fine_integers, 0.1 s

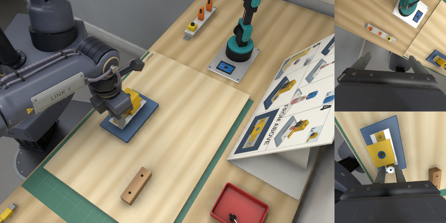R 382 -167 823, 0 0 -100, 82 -58 -1, 26. L 512 252 1021, 0 0 -100, 0 -100 0, 110. Base. Camera 604 -531 1459, -12 53 -84, 98 19 -2
38174,-16679,82301,-27848,-14422,40,2648,51250,25199,102081,31413,-2,-31,11000,0,0,0

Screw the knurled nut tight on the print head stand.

38262,-16736,82338,-27753,-14708,36,2648,51271,25165,102109,31415,-2,-15,11000,0,-2,-2
